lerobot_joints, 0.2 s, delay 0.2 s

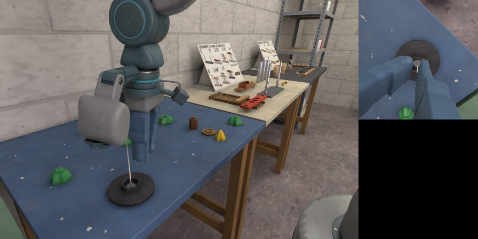R joints -36 12 116 0 48 0, 404 272 895, 5 4 -100, -59 81 0, 10. Torso joints 30. Camera 66 435 1125, 73 -56 -38, -61 -79 1
{"j1.pos": -36.0, "j2.pos": 12.2, "j3.pos": 115.9, "j4.pos": -0.1, "j5.pos": 48.0, "j6.pos": -0.1, "grip.pos": 11, "t1.pos": 30.0}

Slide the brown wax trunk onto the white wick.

{"j1.pos": -36.1, "j2.pos": 4.1, "j3.pos": 124.7, "j4.pos": -0.1, "j5.pos": 40.5, "j6.pos": 0.0, "grip.pos": 33, "t1.pos": 30.2}
